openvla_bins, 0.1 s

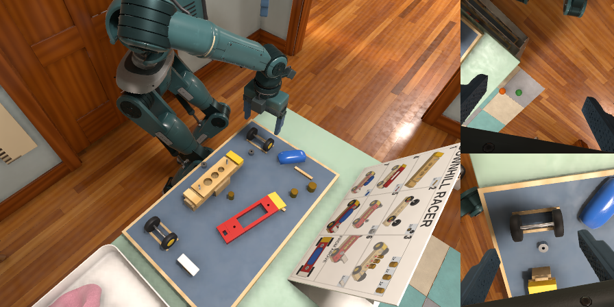R 92 -90 849, 0 59 81, 81 48 -35, 91. L 105 -437 845, 0 59 81, 20 -79 58, 110. Base. Camera 758, 0 -59 -81

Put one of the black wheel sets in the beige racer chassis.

128 134 135 128 131 132 211 128 128 128 128 128 128 255 128 128 128
